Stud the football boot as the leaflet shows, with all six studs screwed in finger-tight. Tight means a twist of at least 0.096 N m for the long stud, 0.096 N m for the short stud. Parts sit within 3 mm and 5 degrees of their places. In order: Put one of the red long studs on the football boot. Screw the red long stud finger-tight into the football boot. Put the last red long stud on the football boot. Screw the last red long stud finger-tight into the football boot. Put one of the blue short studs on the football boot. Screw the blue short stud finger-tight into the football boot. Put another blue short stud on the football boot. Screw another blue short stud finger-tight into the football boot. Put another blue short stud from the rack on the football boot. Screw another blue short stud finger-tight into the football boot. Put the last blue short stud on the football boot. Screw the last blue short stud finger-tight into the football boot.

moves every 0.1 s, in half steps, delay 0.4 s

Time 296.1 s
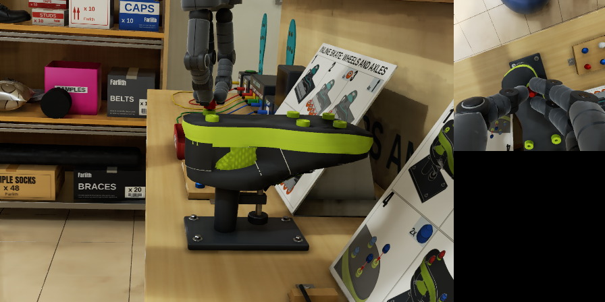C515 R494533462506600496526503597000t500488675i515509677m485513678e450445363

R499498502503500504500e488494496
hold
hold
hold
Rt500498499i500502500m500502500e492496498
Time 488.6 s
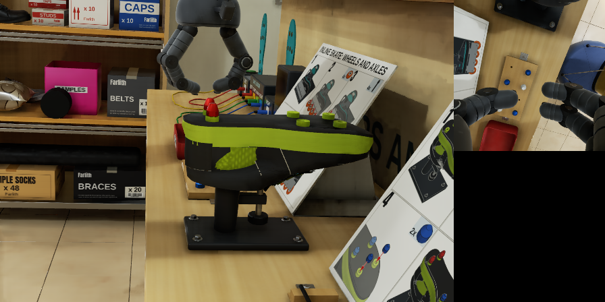C515 R492542502501600499410500457029t500474659i515525660m485525660e448432399

R499544506501428498500
R497542505500428500500
R496540503500428500500e530520499
R497538501500428500500
R498534499500428500500
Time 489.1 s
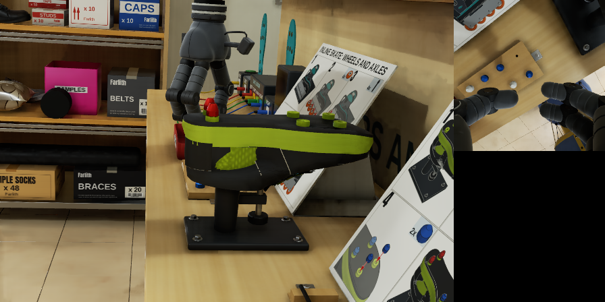C515 R493556504501600499456500410028t500474659i515524660m485525660e450432404

R495530502500426500500
R497526501500428500500
R500524500500430500500e514510503
R500520500500438500500e529520492
R497516501500448500500
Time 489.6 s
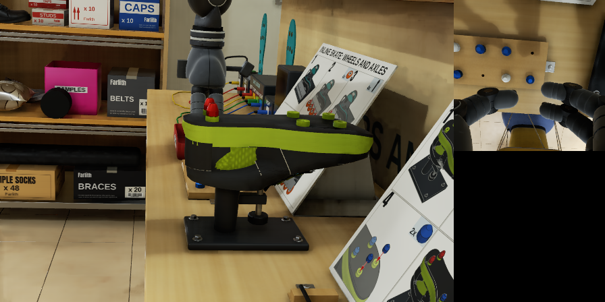C515 R492566505501600499521499402028t500474659i515524660m485525660e454435407

R497510501500460500500
R496504503500472500500
R497500501500486500500
hold
hold
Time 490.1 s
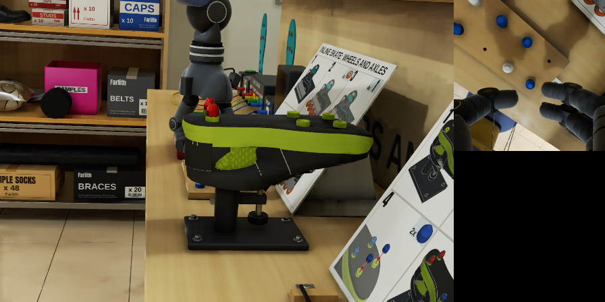C515 R492573505500600500570500429028t500474659i515524660m485525660e458437408

hold
R496502503
R496506503
R497510501
R499510502
R498510504
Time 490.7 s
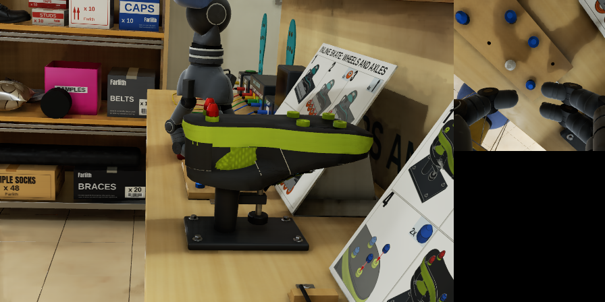C515 R492573505500600500577500436028t500474659i515524660m485525660e458437408

R498508504
R496508503
R496510503
R497510501
R497510501
